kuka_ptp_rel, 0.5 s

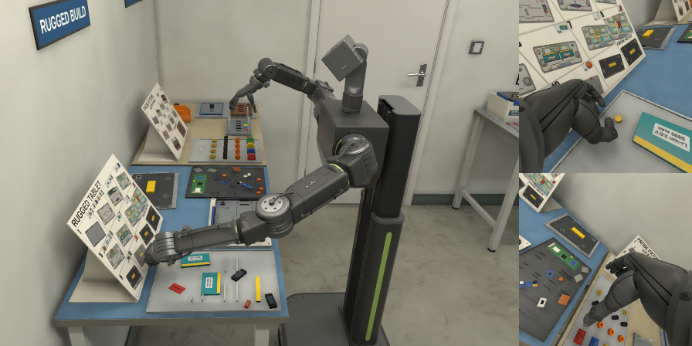R joints -60 80 86 125 85 -81 25, 394 -410 292, 0 0 -100, 100 0 0, 81, tips 13 -10 103, 18 89 104, 3 89 105, -11 90 102, -24 88 86. L joints 68 35 -76 36 124 -60 -38, 644 257 37, -23 -41 -88, -87 50 0, 13, tips 14 -22 90, 15 -57 91, 5 -37 62, -8 -34 55, -18 -33 50. Torso joints 698. Base. Camera 434 1302 875, -6 -89 -46, -100 5 3

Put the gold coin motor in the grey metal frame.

L: PTP_REL {A1 -2.46, A2 -1.06, A3 0.74, A4 0.04, A5 -0.40, A6 2.10, A7 -0.85}
L: GRIP(12.7)
